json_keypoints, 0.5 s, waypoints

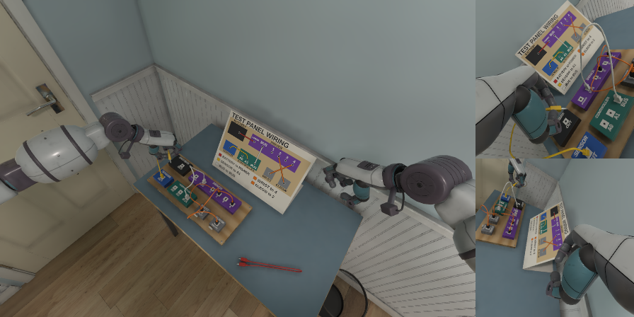R 602 -378 341, 1 0 -100, 77 64 1, 10, tips 24 36 133, 26 80 135, 9 54 93. L 740 235 177, 10 -4 -99, -56 83 -9, 0, tips 23 -44 133, 28 -67 135, 9 -56 78. Base. Camera 233 -125 910, 60 9 -80, 18 -98 3
{"right": {"points": [601.2, -377.9, 461.0, 590.5, -387.8, 341.0, 613.8, -368.3, 341.1], "thumb": [24.0, 36.3, 132.9], "index": [26.0, 79.9, 134.9], "middle": [8.7, 54.4, 92.7]}, "left": {"points": [728.1, 239.8, 296.0, 734.5, 243.0, 175.8, 745.7, 226.4, 177.7], "thumb": [23.4, -43.5, 133.5], "index": [27.5, -66.7, 135.5], "middle": [8.6, -55.6, 78.1]}, "base": [0.0, 0.0, 0.000]}

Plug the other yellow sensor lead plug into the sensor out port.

{"right": {"points": [601.3, -377.8, 461.0, 590.5, -387.8, 341.0, 613.9, -368.2, 341.1], "thumb": [24.0, 35.9, 132.8], "index": [26.1, 80.2, 134.8], "middle": [8.7, 54.5, 93.5]}, "left": {"points": [725.6, 240.9, 297.0, 733.1, 244.4, 176.8, 743.7, 227.6, 178.7], "thumb": [25.4, -53.5, 128.5], "index": [29.5, -56.7, 130.5], "middle": [8.6, -56.6, 77.1]}, "base": [0.0, -0.2, 0.000]}
